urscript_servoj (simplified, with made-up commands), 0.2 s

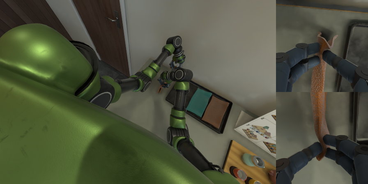R joints -32 18 105 33 -92 129, 492 105 121, 9 6 -99, 2 -100 -5, 0, tips 0 -7 143, 12 10 145, -12 9 145. L joints -3 37 73 43 -98 103, 693 107 121, 9 -5 -99, 1 -100 5, 1, tips 0 8 143, 12 -10 145, -12 -9 145. Torso joints 575. Base. Head 37 65. Camera 83 37 778, 33 25 -91, 61 -80 0
right: servoj([-0.5562, 0.3058, 1.8246, 0.5834, -1.6076, 2.2597])
right: rq_move(255)
right: set_thumb([0.000, -0.007, 0.143])
right: set_index([0.012, 0.010, 0.145])
right: set_middle([-0.012, 0.009, 0.145])
left: servoj([-0.0554, 0.6449, 1.2740, 0.7521, -1.7151, 1.7952])
left: rq_move(253)
left: set_thumb([0.000, 0.008, 0.143])
left: set_index([0.012, -0.010, 0.145])
left: set_middle([-0.012, -0.009, 0.145])
set_torso([0.575])
set_base([0.000, 0.000, 0.0000])
set_head([0.6511, 1.1400])

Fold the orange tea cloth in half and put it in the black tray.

right: servoj([-0.5584, 0.3043, 1.8268, 0.5822, -1.6059, 2.2608])
right: set_thumb([0.000, 0.004, 0.138])
right: set_index([0.012, 0.001, 0.142])
right: set_middle([-0.012, 0.000, 0.141])
left: servoj([-0.0555, 0.6442, 1.2777, 0.7525, -1.7166, 1.7965])
left: rq_move(255)
left: set_thumb([0.000, -0.003, 0.138])
left: set_index([0.012, -0.001, 0.141])
left: set_middle([-0.012, -0.001, 0.141])
set_torso([0.570])
set_base([0.000, 0.000, 0.0003])
